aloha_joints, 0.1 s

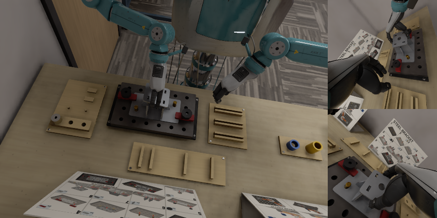R joints 12 50 -52 134 4 -79 66, 331 -201 127, 0 0 -100, 100 -1 0, 75, tips 15 3 125, 21 94 126, 4 90 125. L joints 66 35 -96 129 30 -65 58, 326 27 184, 0 0 -100, -70 72 0, 26, tips 15 -26 124, 23 -67 125, 7 -67 125. Torso joints 475. Base. Camera 766 -187 800, -49 2 -87, -12 99 10
[1.147, 0.613, -1.680, 2.245, 0.516, -1.129, 1.005, 0.28, 0.015, -0.026, 0.124, 0.023, -0.067, 0.125, 0.007, -0.067, 0.125, 0.212, 0.875, -0.905, 2.330, 0.066, -1.377, 1.157, 0.78, 0.015, 0.003, 0.125, 0.021, 0.094, 0.126, 0.004, 0.090, 0.125, 0.475, 0.000, 0.000, 0.000]

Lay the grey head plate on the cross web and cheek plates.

[1.147, 0.613, -1.680, 2.246, 0.516, -1.130, 1.005, 0.28, 0.015, -0.026, 0.124, 0.023, -0.068, 0.125, 0.007, -0.068, 0.125, 0.207, 0.891, -0.886, 2.329, 0.104, -1.340, 1.167, 0.62, 0.018, 0.041, 0.120, 0.020, 0.070, 0.126, 0.004, 0.080, 0.124, 0.475, 0.000, 0.000, 0.000]
